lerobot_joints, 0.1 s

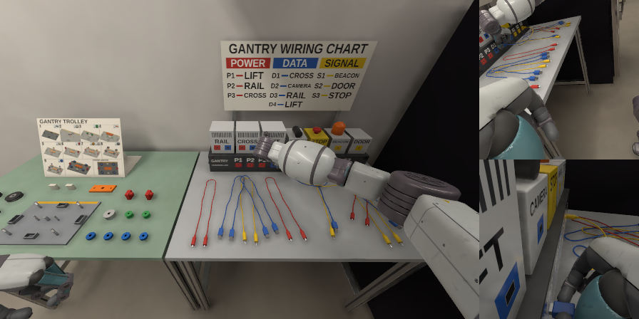R joints 92 30 -83 80 32 -105 155, 875 -243 45, 46 -9 -89, -16 -99 2, 2, tips 21 42 132, 27 73 136, 9 56 79. L joints 88 116 -86 134 126 -54 -55, 294 412 144, -22 -13 -97, -51 86 0, 11, tips 24 -36 133, 26 -81 135, 8 -54 93. Torso joints 479. Base. Head 0 37. Camera 201 -1 606, 80 0 -60, 0 -100 0
{"right_j1.pos": 92.4, "right_j2.pos": 29.7, "right_j3.pos": -82.7, "right_j4.pos": 80.0, "right_j5.pos": 31.7, "right_j6.pos": -105.3, "right_j7.pos": 154.6, "right_grip.pos": 2, "right_thumb_x.pos": 21.2, "right_thumb_y.pos": 41.9, "right_thumb_z.pos": 132.1, "right_index_x.pos": 26.6, "right_index_y.pos": 73.5, "right_index_z.pos": 135.9, "right_middle_x.pos": 8.6, "right_middle_y.pos": 56.2, "right_middle_z.pos": 78.5, "left_j1.pos": 88.0, "left_j2.pos": 115.5, "left_j3.pos": -85.7, "left_j4.pos": 134.1, "left_j5.pos": 126.3, "left_j6.pos": -54.3, "left_j7.pos": -54.8, "left_grip.pos": 10, "left_thumb_x.pos": 24.2, "left_thumb_y.pos": -35.7, "left_thumb_z.pos": 133.3, "left_index_x.pos": 26.1, "left_index_y.pos": -80.9, "left_index_z.pos": 135.1, "left_middle_x.pos": 8.5, "left_middle_y.pos": -54.2, "left_middle_z.pos": 93.4, "t1.pos": 479.1, "forward.pos": 0.0, "left.pos": 0.0, "turn_left.pos": 0.0, "pan.pos": 0.0, "tilt.pos": 37.1}

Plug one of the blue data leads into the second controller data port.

{"right_j1.pos": 92.6, "right_j2.pos": 28.9, "right_j3.pos": -82.7, "right_j4.pos": 78.0, "right_j5.pos": 31.5, "right_j6.pos": -104.3, "right_j7.pos": 153.7, "right_grip.pos": 0, "right_thumb_x.pos": 26.9, "right_thumb_y.pos": 58.7, "right_thumb_z.pos": 124.0, "right_index_x.pos": 31.0, "right_index_y.pos": 54.4, "right_index_z.pos": 124.7, "right_middle_x.pos": 8.6, "right_middle_y.pos": 56.2, "right_middle_z.pos": 78.6, "left_j1.pos": 88.0, "left_j2.pos": 115.3, "left_j3.pos": -85.7, "left_j4.pos": 133.9, "left_j5.pos": 126.3, "left_j6.pos": -54.3, "left_j7.pos": -54.8, "left_grip.pos": 10, "left_thumb_x.pos": 24.1, "left_thumb_y.pos": -35.8, "left_thumb_z.pos": 133.3, "left_index_x.pos": 25.7, "left_index_y.pos": -80.4, "left_index_z.pos": 135.3, "left_middle_x.pos": 8.4, "left_middle_y.pos": -54.3, "left_middle_z.pos": 93.8, "t1.pos": 479.3, "forward.pos": 0.0, "left.pos": 0.0, "turn_left.pos": 0.0, "pan.pos": -0.2, "tilt.pos": 37.1}
